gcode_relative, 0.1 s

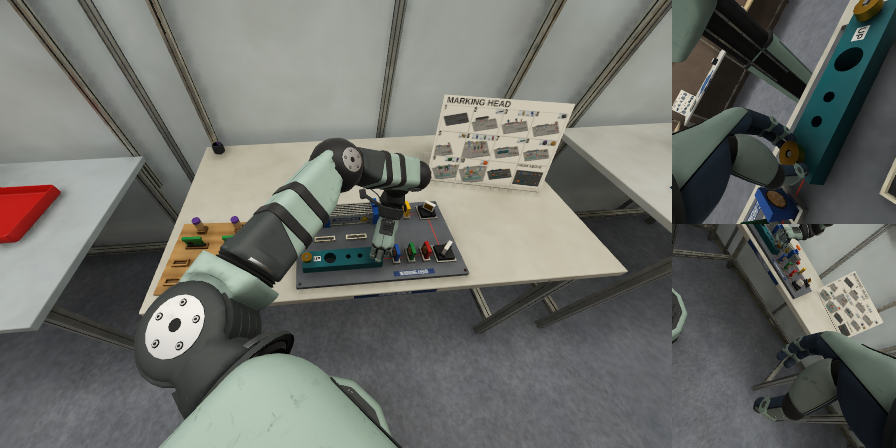R 322 -485 182, 0 0 -100, 57 82 0, 51, tips 12 8 104, 20 71 105, 5 71 105, -8 34 56. L 467 197 60, 0 0 -100, 91 42 0, 24, tips 13 -19 105, 20 -56 106, 5 -56 106, -8 -33 55. Base. Head 40 52. Camera 112 47 653, 47 40 -78, 64 -76 0

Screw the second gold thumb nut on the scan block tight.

T1 G91 G1 X0.0 Y0.0 Z0.0 A0.0 B0.0 C0.0 S51.1
T2 G91 G1 X0.0 Y0.0 Z0.0 A0.0 B0.0 C0.0 S6.7
T2 M100 (thumb) 0.5 -7.3 -2.8
T2 M100 (index) -0.7 3.2 -1.2
T2 M100 (middle) -0.5 3.1 -1.3
T2 M100 (ring) 0.0 0.5 -1.0
